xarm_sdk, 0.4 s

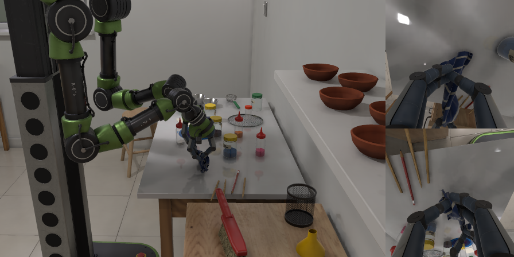R 440 -46 101, -1 17 -99, -100 -2 1, 0, tips 0 -4 142, 12 7 144, -12 7 145. L 402 92 92, 0 -6 -100, 98 22 -1, 0, tips 0 2 141, 12 -3 143, -12 -5 144. Base. Camera 507 -1347 728, -7 93 -37, 100 7 -1
right.set_servo_cartesian([439.9, -46.3, 101.1, 179.3, 9.6, -89.2])
right.set_gripper_position(0)
right.move_thumb(0.0, -3.9, 141.6)
right.move_index(11.5, 6.9, 144.4)
right.move_middle(-11.5, 7.1, 144.9)
left.set_servo_cartesian([401.6, 92.1, 92.1, -179.4, 3.2, 102.8])
left.set_gripper_position(0)
left.move_thumb(0.0, 2.0, 140.8)
left.move_index(11.5, -2.9, 143.1)
left.move_middle(-11.5, -4.8, 144.3)
base.move(0.0, 0.0, 0.0)

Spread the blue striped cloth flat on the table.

right.set_servo_cartesian([437.4, -47.2, 104.8, 179.2, 9.7, -89.2])
right.move_thumb(0.0, 10.0, 133.6)
right.move_index(11.5, -6.0, 138.4)
right.move_middle(-11.5, -5.6, 139.2)
left.set_servo_cartesian([402.3, 93.0, 98.4, -179.4, 3.8, 102.4])
left.move_thumb(0.0, -10.0, 134.1)
left.move_index(11.5, 6.3, 138.6)
left.move_middle(-11.5, 6.3, 138.7)
base.move(0.0, -0.1, 0.0)
